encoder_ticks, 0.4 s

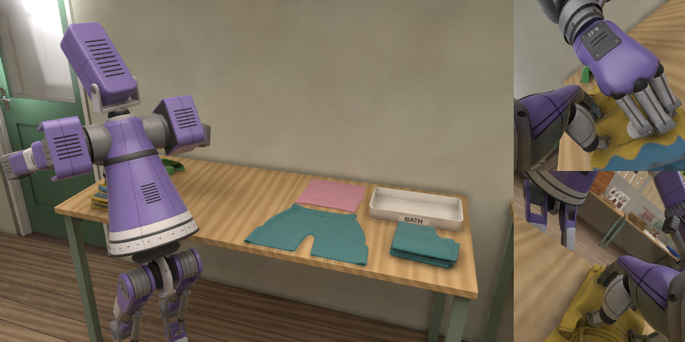R joints 80 42 -68 93 103 -82 -80, 418 -110 87, 0 0 -100, -55 83 1, 59, tips 16 12 124, 21 85 125, 3 87 126, -13 86 122. L joints 90 24 -86 95 58 -51 18, 497 -61 86, 0 0 -100, -55 84 0, 35, tips 16 -20 124, 21 -69 124, 4 -71 124, -13 -68 122. Torso joints 455. Base. Camera -1303 418 879, 76 -52 -39, -57 -82 -1
2957,2525,1275,3109,3215,1113,1142,59,16,12,124,21,85,125,3,87,126,-13,86,122,3076,2326,1072,3128,2711,1469,2249,35,16,-20,124,21,-69,124,4,-71,124,-13,-68,122,455,0,0,2048

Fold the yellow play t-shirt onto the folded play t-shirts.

2961,2529,1282,3074,3221,1096,1110,61,15,8,124,21,84,125,3,83,125,-13,85,122,3079,2290,1074,3079,2720,1473,2234,36,15,-20,124,21,-71,125,4,-72,125,-13,-66,122,455,0,0,2048
